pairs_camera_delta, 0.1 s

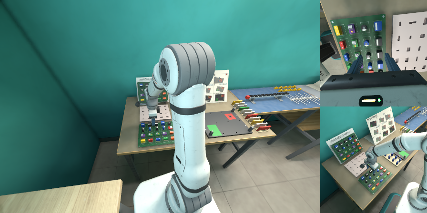R -49 92 739, 0 74 67, -11 -67 74, 60. Camera 1470, 0 -75 -67

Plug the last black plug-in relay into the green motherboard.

position x=+33 y=-18 z=-45 rotation rx=-0.2 ry=+0.1 rz=-0.1 grip=+30
